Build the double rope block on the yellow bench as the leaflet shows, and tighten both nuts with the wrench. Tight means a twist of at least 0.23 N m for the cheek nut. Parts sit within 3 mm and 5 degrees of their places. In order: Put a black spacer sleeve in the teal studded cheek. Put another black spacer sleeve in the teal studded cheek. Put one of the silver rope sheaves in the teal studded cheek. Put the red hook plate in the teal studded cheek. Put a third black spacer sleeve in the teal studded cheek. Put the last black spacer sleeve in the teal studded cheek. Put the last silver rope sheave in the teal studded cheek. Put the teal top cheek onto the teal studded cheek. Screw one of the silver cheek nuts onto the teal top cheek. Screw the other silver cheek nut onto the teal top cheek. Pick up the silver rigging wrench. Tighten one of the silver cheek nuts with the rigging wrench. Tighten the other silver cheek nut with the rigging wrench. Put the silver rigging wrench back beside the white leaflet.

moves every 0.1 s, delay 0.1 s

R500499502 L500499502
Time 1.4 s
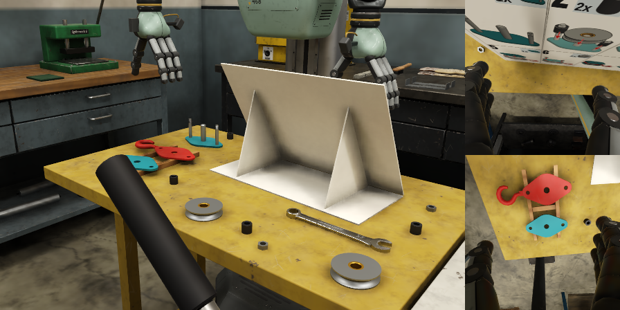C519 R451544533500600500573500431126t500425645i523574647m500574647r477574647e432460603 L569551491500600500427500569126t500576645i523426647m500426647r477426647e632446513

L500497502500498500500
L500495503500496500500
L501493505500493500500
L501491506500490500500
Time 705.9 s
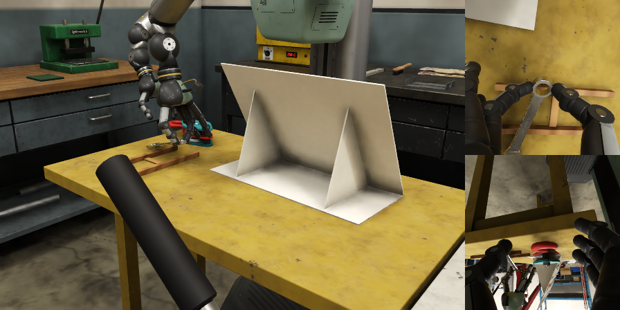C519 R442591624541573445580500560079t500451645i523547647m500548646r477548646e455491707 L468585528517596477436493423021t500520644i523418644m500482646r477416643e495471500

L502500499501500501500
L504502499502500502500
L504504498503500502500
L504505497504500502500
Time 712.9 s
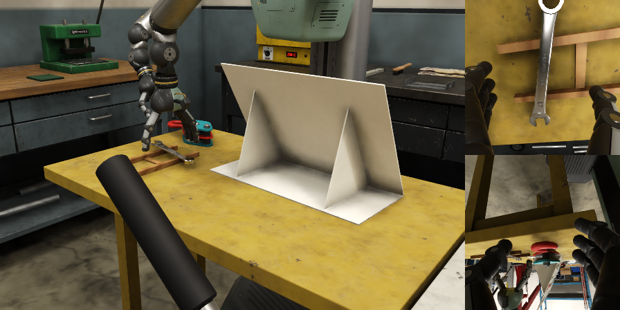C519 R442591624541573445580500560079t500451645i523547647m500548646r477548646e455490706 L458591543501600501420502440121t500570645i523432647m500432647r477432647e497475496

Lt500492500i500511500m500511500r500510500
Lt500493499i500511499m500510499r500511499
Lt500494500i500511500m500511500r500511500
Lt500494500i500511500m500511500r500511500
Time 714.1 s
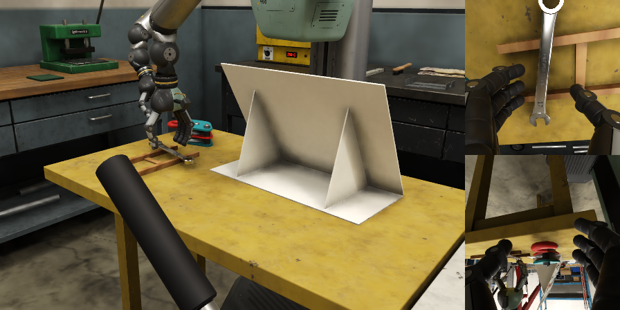C519 R442591624541573445580500560079t500451645i523547647m500548646r477548646e455490706 L458591543501600501420502440055t500544645i523472647m500471647r477471647e497475496

Lt500488500i500504500m500504500r500504500
Lt500488500
Li500501500m500501500r500501500
Lt500497499i500503499m500503499r500503499
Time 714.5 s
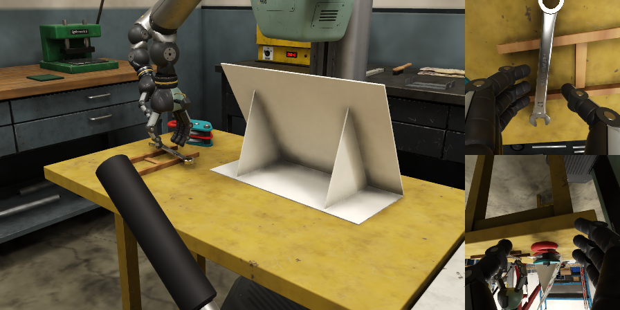C519 R442591624541573445580500560079t500451645i523547647m500548646r477548646e455490706 L458591543501600501420502440037t500532645i523477647m500477647r477477647e497475496

Lt500499500i500501500m500501500r500501500
Lt500496500
Lt500496499i500501500m500501500r500501500
Lt500491498i500504499m500504499r500504499
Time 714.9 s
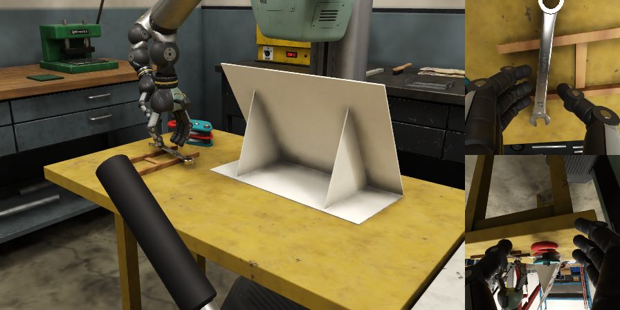C519 R442591624541573445580500560079t500451645i523547647m500548646r477548646e455490706 L458591543501600501420502440030t500527645i523478647m500479647r477479647e497475496

Lt500498500i500499500m500499500r500499500
L502500499
hold
L502500499
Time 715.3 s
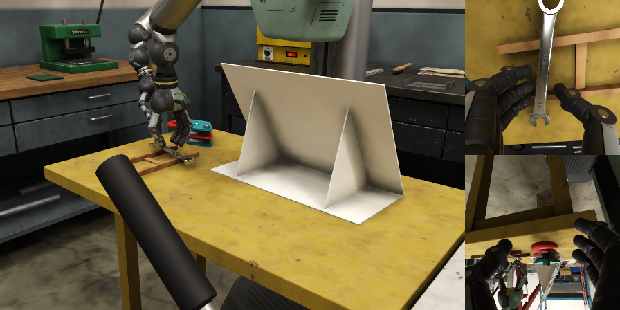C519 R442591624541573445580500560079t500451645i523547647m500548646r477548646e455490706 L458591543501600501420502440027t500523644i523479646m500479646r477479646e497475496

hold
L502501500
hold
L502501499500501500500
L502501499
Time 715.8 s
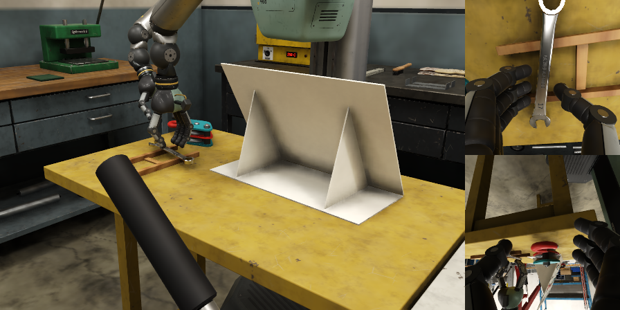C519 R442591624541573445580500560079t500451645i523547647m500548646r477548646e455490706 L458592543501600501420502440028t500524645i523478646m500478647r477478647e497476496

L502501500
L502501500
L502501499
L502501499
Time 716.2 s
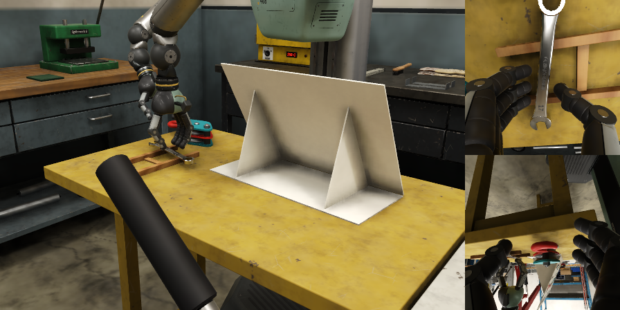C519 R442591624541573445580500560079t500451645i523547647m500548646r477548646e455490706 L459593543502600501419502441028t500524645i523478646m500478647r477478647e497476496

L502501499
L502502499499501500500
L502502499
L502502500
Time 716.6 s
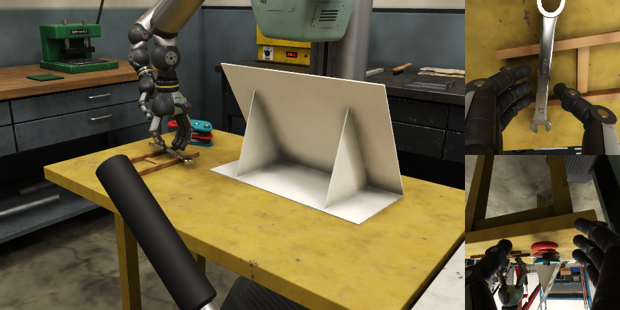C519 R442591624541573445580500560079t500451645i523547647m500548646r477548646e455490706 L459594543502600500419502442028t500524645i523478646m500478647r477478647e497477496

L502503500
L502503500
L501503499
L501503499
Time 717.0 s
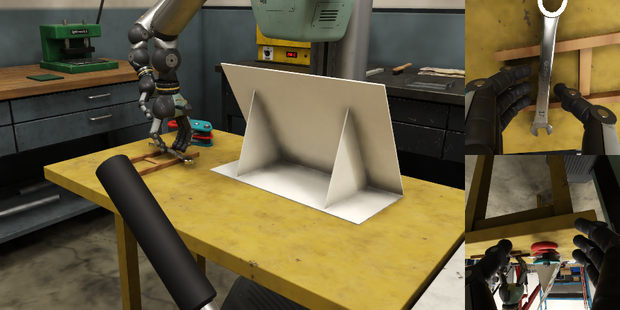C519 R442591624541573445580500560079t500451645i523547647m500548646r477548646e455490706 L459595543502600500419502442028t500524645i523478646m500478647r477478647e497478496

L501503500
L501502500
L502501499
hold
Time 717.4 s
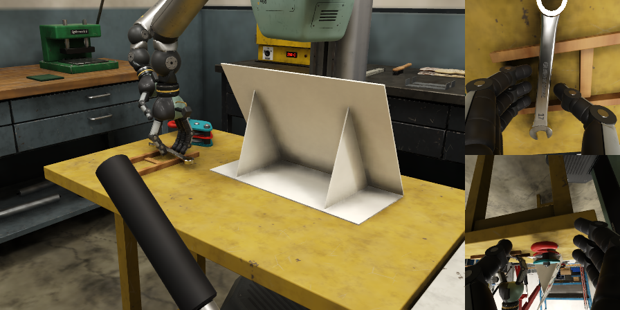C519 R442591624541573445580500560079t500451645i523547647m500548646r477548646e455490706 L459597543502600500419502442028t500524645i523478646m500478647r477478647e496479497

L501500500
L501500500
hold
hold
L501500500
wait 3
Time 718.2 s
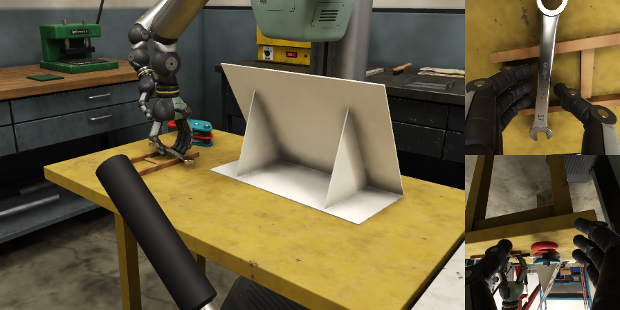C519 R442591624541573445580500560079t500451645i523547647m500548646r477548646e455490706 L459597543502600500419502442028t500524645i523478646m500478647r477478647e496479497

Lt500497500i500503500m500503500r500503500
Lt500495500i500505500m500505500r500505500
hold
Lt500495500i500505500m500505500r500505500
Lt500495500i500505500m500505500r500505500
Lt500499500i500501500m500501500r500501500
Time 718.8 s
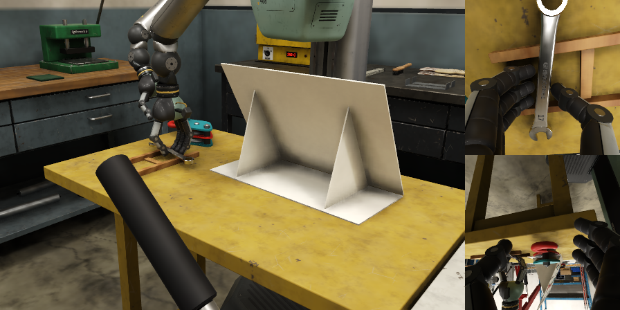C519 R442591624541573445580500560079t500451645i523547647m500548646r477548646e455490706 L459597543502600500419502442019t500519645i523483646m500483647r477483647e496479497

Lt500496498i500501499m500502499r500502499
Lt500491496i500503498m500504498r500504498
Lt500488495i500505498m500505498r500505498
Lt500490496m500505498
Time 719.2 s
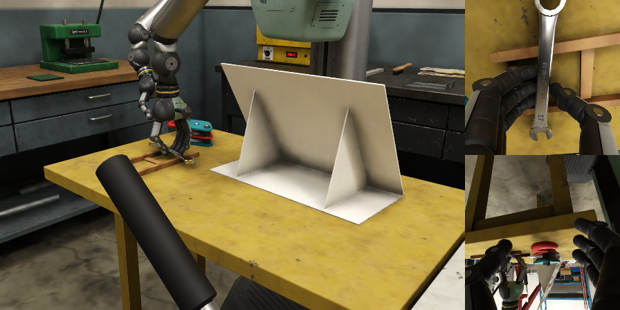C519 R442591624541573445580500560079t500451645i523547647m500548646r477548646e455490706 L459597543502600500419502442015t500517644i523484646m500485646r477485646e496479497

Lt500490496i500506498m500506498r500506498
hold
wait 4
L502496500
L502492500500501500500
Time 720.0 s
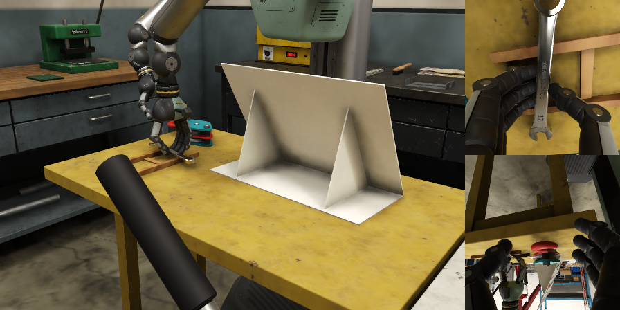C519 R442591624541573445580500560079t500451645i523547647m500548646r477548646e455490706 L459597543502600500419502442013t500516644i523485646m500485646r477485646e496479497

L502488501500502500500
L503485501500503500500
L503481502500503500500
L502478503500504499500
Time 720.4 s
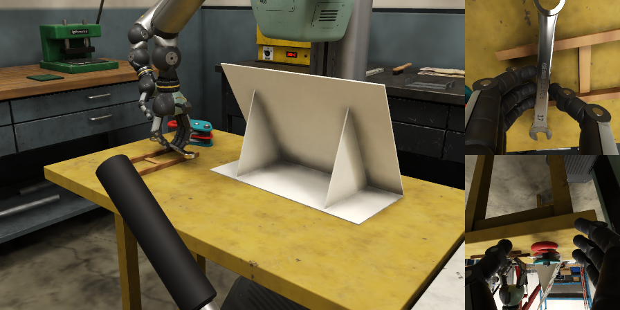C519 R442591624541573445580500560079t500451645i523547647m500548646r477548646e455490706 L460593543502600500417502444013t500516644i523485646m500485646r477485646e497476496

L503477505500505498500
L504479507499507498500e498483508
L506484511499510498500
L507488515499513498500
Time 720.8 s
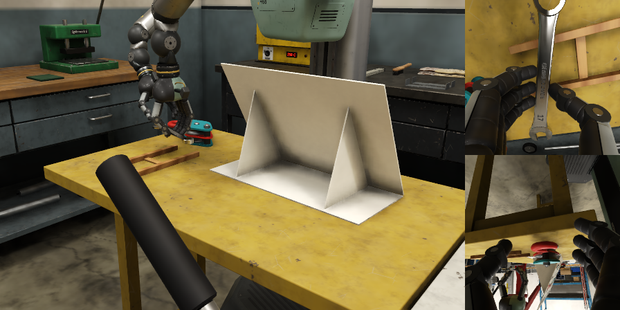C519 R442592624541573446580500560079t500451645i523547647m500548646r477548646e455490706 L460584545504600499413503451013t500516644i523485646m500485646r477485646e497470498

L507492516498514498500
L509496517498514497500
L509498517498513498500
L508499517498513498500
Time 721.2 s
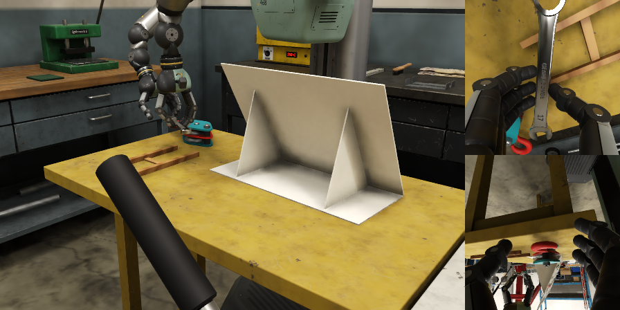C519 R442591624541573445580500560079t500451645i523547647m500548646r477548646e455490706 L463581552507600496405505469013t500516644i523485646m500485646r477485646e494466505

L508501516498514498500
L508502514498514498500
L507501513498512498500
L505501511499509499500
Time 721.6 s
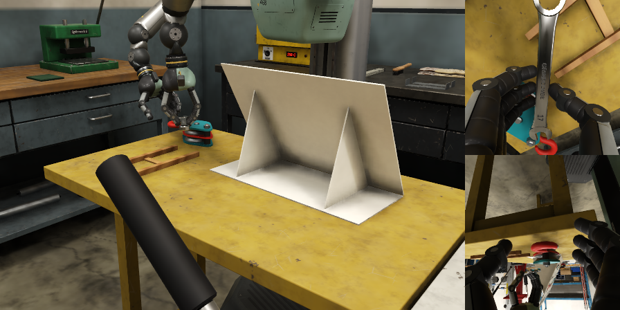C519 R442592624541573445580500560079t500451645i523547647m500548646r477548646e455490706 L467581559509599491401508490013t500516644i523485646m500485646r477485646e490466514

L504501508499507500500
L503500505499505500500
L502499503
hold
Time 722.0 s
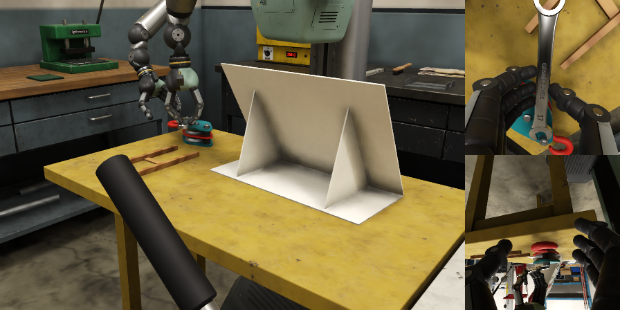C519 R442592624541573445580500560079t500451645i523547647m500548646r477548646e455490706 L468582563509599488400509501013t500516644i523485646m500485646r477485646e489466519

hold
L501500500
L501501501
L500502503
L500502504500500499500
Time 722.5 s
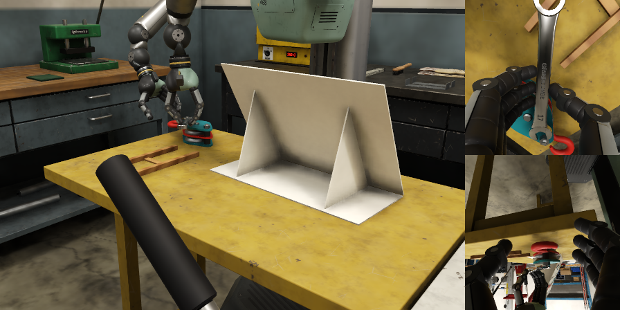C519 R442591624541573445580500560079t500451645i523547647m500548646r477548646e455490706 L468582564509599488400509501013t500516644i523485646m500485646r477485646e489466520

L500502503
L500501501
L501500500
hold
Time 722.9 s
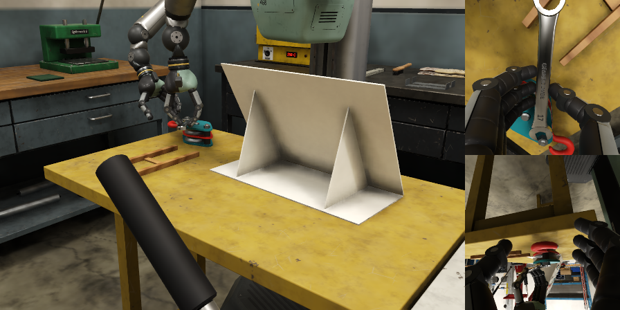C519 R442592624541573445580500560079t500451645i523547647m500548646r477548646e455490706 L467584565510599488401510501013t500516644i523485646m500485646r477485646e488467521

hold
L501499501
L501499502
L501499503
L500499504
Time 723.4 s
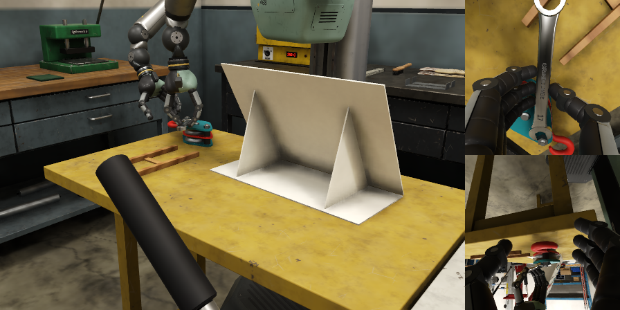C519 R442591624541573445580500560079t500451645i523547647m500548646r477548646e455490706 L467584566510599488401510501013t500516644i523485646m500485646r477485646e488468522

L500499504
L501499503
hold
L501499500
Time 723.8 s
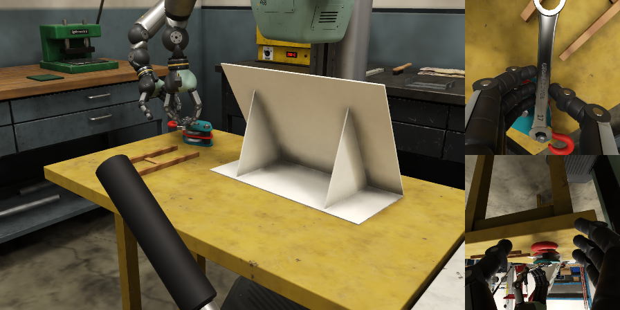C519 R442592624541573445580500560079t500451645i523547647m500548646r477548646e455490706 L467584568510599488401510501013t500516644i523485646m500485646r477485646e487468523

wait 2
L501498500
L501498502
L501499503e499498505
L501499503t500491497m500507497
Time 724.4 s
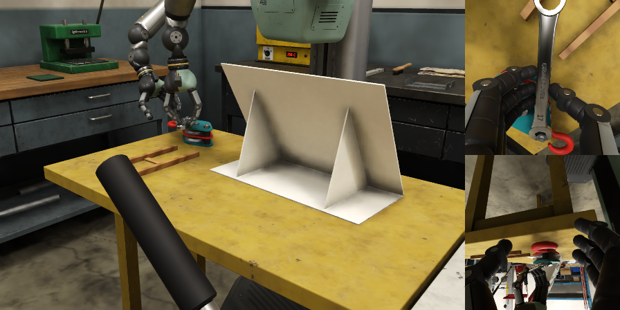C519 R442591624541573445580500560079t500451645i523547647m500548646r477548646e455490706 L466584568510599488401510501013t500516644i523485646m500485646r477485646e487468524

L501498503
L501498503
hold
L501499500
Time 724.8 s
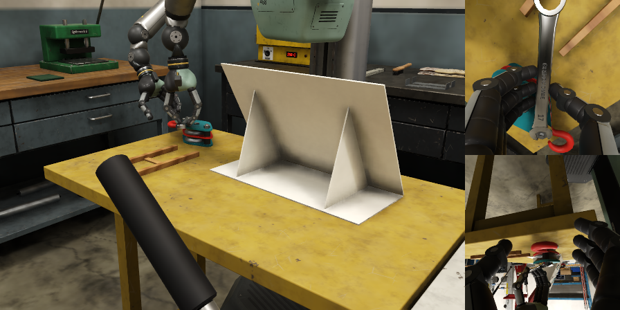C519 R442592624541573445580500560079t500451645i523547647m500548646r477548646e455490706 L466584570510599488401510501013t500517644i523485646m500486646r477485646e487467525

hold
hold
L500499500501502501500
L499499500500504501500
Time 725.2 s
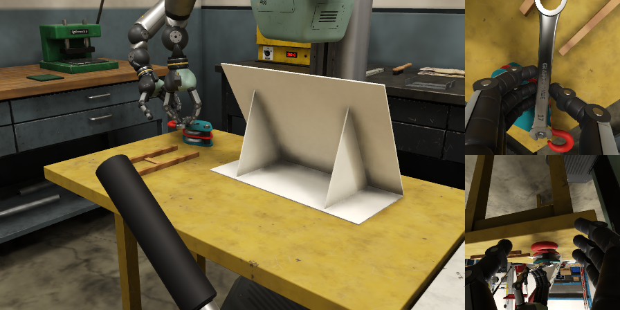C519 R442591624541573445580500560079t500451645i523547647m500548646r477548646e455490706 L466584570510599488401510502013t500517644i523485646m500486646r477485646e487467525

L497499500500505500500
L496499500500506500500e499504502
L495499500500507501500
L494500499500507502500e499506500
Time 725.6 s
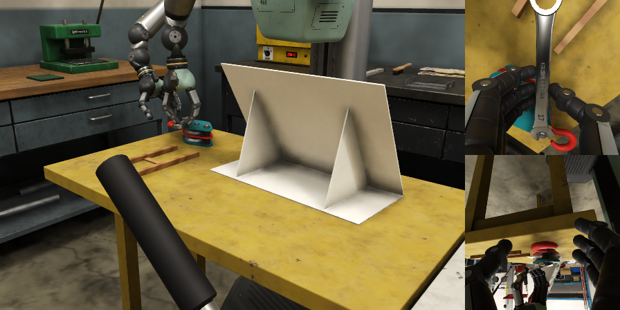C519 R442591624541573445580500560079t500451645i523547647m500548646r477548646e455490706 L465584570508599487401510510013t500516644i523484646m500485646r477485646e487468526

L494499500500507501500
L495499500501507501500
L496499500501506501500
L497499500500504501500
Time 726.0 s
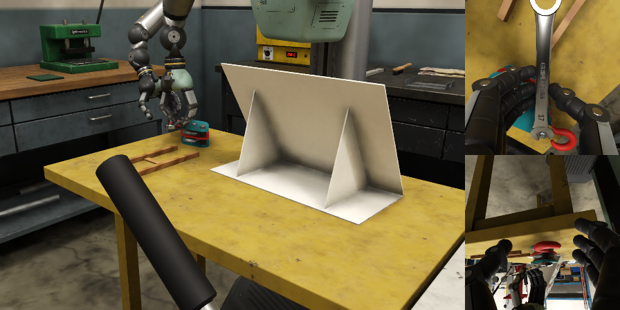C519 R442592624541573445580500560079t500451645i523547647m500548646r477548646e455490706 L462584570505599487402508521013t500516644i523484646m500485646r477485646e487469526

hold
L500499500500501500500
hold
hold
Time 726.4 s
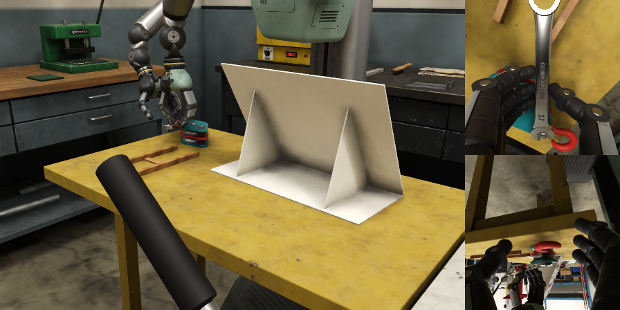C519 R442591624541573445580500560079t500451645i523547647m500548646r477548646e455490706 L461584570505599487403508523013t500516644i523484646m500485646r477485646e487468527

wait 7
Li500508498m500507498
hold
hold
L502499499500498500500
L503499499500496501500
L504499499500495501500
L505498499500495500500
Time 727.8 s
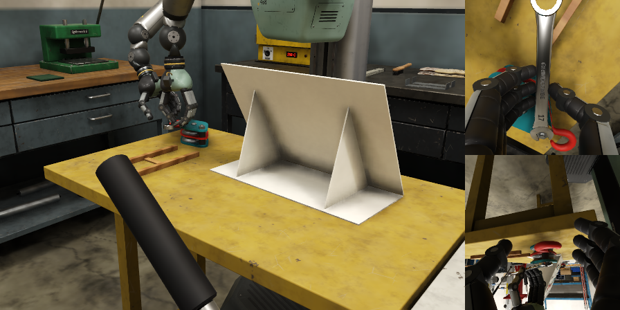C519 R442592624541573445580500560079t500451645i523547647m500548646r477548646e455490706 L462584570505599487402508520013t500516644i523485646m500485646r477485646e487469526

L505498499500496500500
L504499499500497500500
L503499499
L502499497
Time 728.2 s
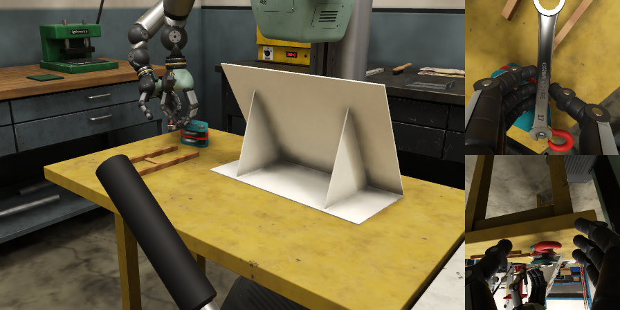C519 R442591624541573445580500560079t500451645i523547647m500548646r477548646e455490706 L463584570506599487401508514013t500516644i523485646m500485646r477485646e487469525

L502498495
L503498495
L503498494
L503498493
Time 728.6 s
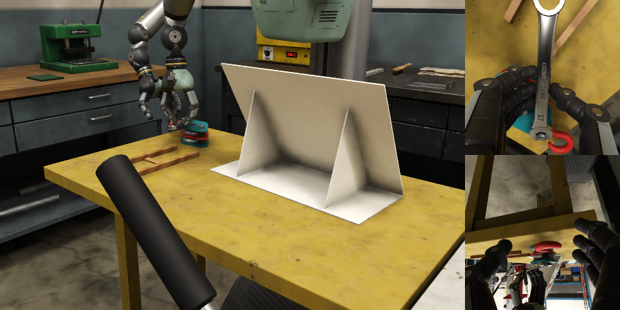C519 R442591624541573445580500560079t500451645i523547647m500548646r477548646e455490706 L463584568506599487401508514013t500516644i523485646m500485646r477485646e487469524

L503497492
L502497493
L502498494
L502499495
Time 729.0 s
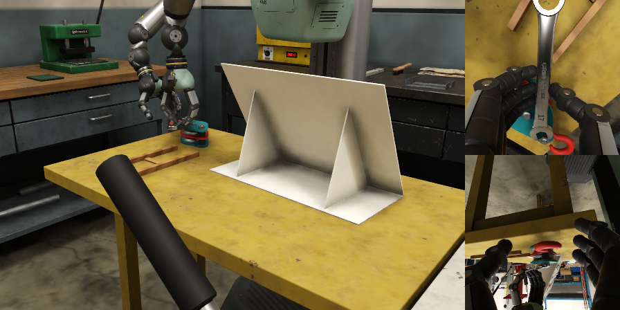C519 R442591624541573445580500560079t500451645i523547647m500548646r477548646e455490706 L464583565506599487401508514013t500516644i523485646m500486646r477486646e488468521

hold
hold
hold
L501495498501498500500
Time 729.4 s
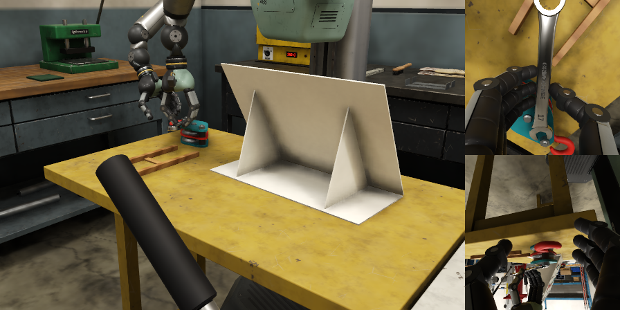C519 R442591624541573445580500560079t500451645i523547647m500548646r477548646e455490706 L464583564506599487401508514013t500516644i523485646m500486646r477486646e488468520

L500491496502496500500
L499489493502494501500
L498488491503492501500
L495491487503489501500
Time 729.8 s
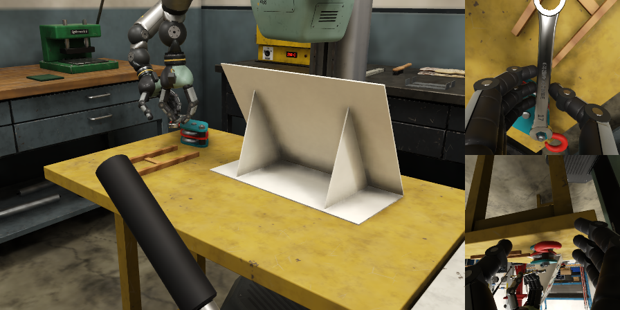C519 R442591624541573445580500560079t500451645i523547647m500548646r477548646e455490706 L463580562506599490400507507013t500516644i523485646m500486646r477486646e489466517

L492494482502487501500
L488496478502485501500
L486498476502483501500
L486499475502482501500
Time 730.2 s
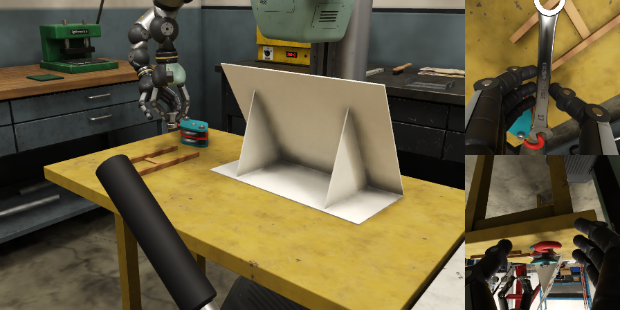C519 R442591624541573445580500560079t500451645i523547647m500548646r477548646e455490706 L458577554506600495401505486013t500516644i523485646m500486646r477486646e492466508

L486499475501482502500
L485500475501481502500
L485500475501481502500
L486500475501482501500
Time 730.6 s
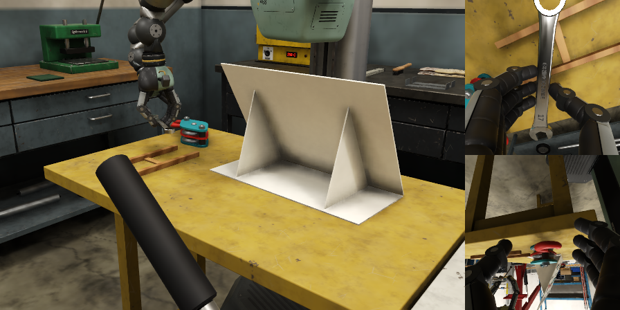C519 R442591624541573445580500560079t500451645i523547647m500548646r477548646e455490706 L451578543505600499409504459013t500516644i523485646m500486646r477486646e495469501

L489499475501482501500
L492500475501482502500
L495500475500482502500e507503489
Re498499498 L499500474500481501500
